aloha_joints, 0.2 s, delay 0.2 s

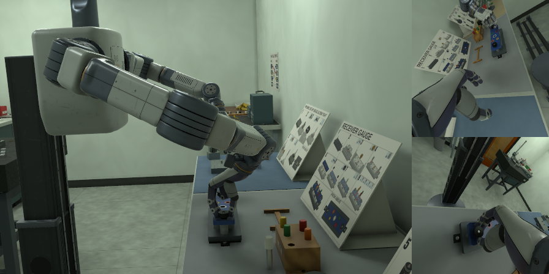R joints 67 34 -95 93 108 -71 -93, 402 -88 77, 0 0 -100, -81 59 0, 16, tips 5 32 123, 25 63 125, 6 62 124, -10 41 57, -21 40 52. L joints 78 89 -101 107 119 -46 -66, 411 387 163, 0 0 -100, -43 90 0, 68, tips 15 -5 124, 23 -88 125, 6 -88 125, -10 -40 65, -22 -39 59. Torso joints 839. Base. Camera 394 -1227 475, -3 99 -16, 100 2 -5
[1.353, 1.559, -1.757, 1.866, 2.080, -0.807, -1.159, 0.71, 0.015, -0.005, 0.124, 0.023, -0.088, 0.125, 0.006, -0.088, 0.125, -0.010, -0.040, 0.065, -0.022, -0.039, 0.059, 1.166, 0.596, -1.666, 1.619, 1.886, -1.243, -1.630, 0.17, 0.005, 0.032, 0.123, 0.025, 0.063, 0.125, 0.006, 0.062, 0.124, -0.010, 0.041, 0.057, -0.021, 0.040, 0.052, 0.839, 0.000, 0.000, 0.000]

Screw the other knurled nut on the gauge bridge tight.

[1.354, 1.568, -1.756, 1.877, 2.074, -0.805, -1.155, 0.71, 0.015, -0.005, 0.124, 0.023, -0.088, 0.125, 0.007, -0.089, 0.125, -0.010, -0.040, 0.065, -0.021, -0.039, 0.059, 1.119, 0.830, -1.690, 1.899, 1.584, -0.738, -0.800, 0.00, 0.025, 0.052, 0.116, 0.022, 0.051, 0.120, 0.006, 0.057, 0.123, -0.010, 0.043, 0.056, -0.021, 0.041, 0.051, 0.839, 0.000, 0.000, 0.000]
